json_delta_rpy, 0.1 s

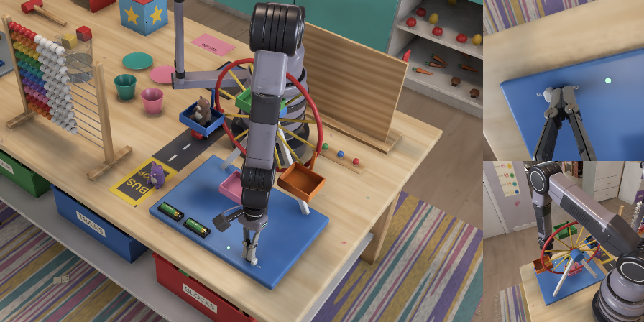R 390 -120 39, 15 -5 -99, -70 -71 -7, 0. Camera 1133 -307 1008, -72 15 -68, 15 99 6

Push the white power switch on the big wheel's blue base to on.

{}
